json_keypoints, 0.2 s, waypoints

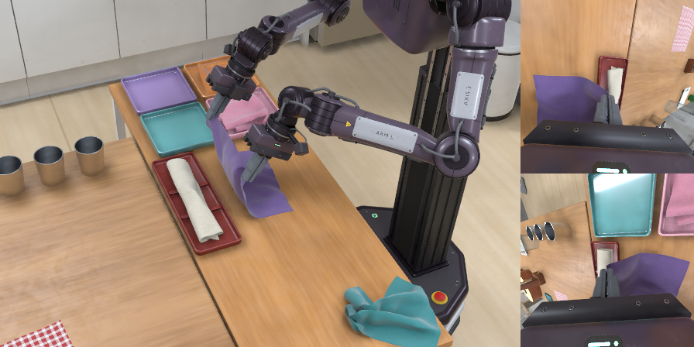R 505 -136 147, 53 0 -85, -85 0 -53, 2. L 506 87 133, 54 0 -84, 84 -1 54, 2. Base. Camera 1067 1300 1339, -33 -67 -67, -91 42 3
{"right": {"points": [441.0, -136.4, 248.3, 514.2, -136.5, 152.6, 495.8, -136.5, 141.0]}, "left": {"points": [441.3, 86.4, 233.8, 515.5, 86.7, 138.8, 497.1, 86.9, 127.0]}, "base": [0.0, 0.0, 0.000]}

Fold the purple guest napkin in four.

{"right": {"points": [443.3, -137.4, 245.1, 516.6, -137.5, 149.5, 499.4, -137.5, 138.5]}, "left": {"points": [444.3, 86.8, 231.0, 519.2, 86.8, 136.5, 499.5, 87.0, 123.8]}, "base": [-0.1, 0.0, 0.000]}
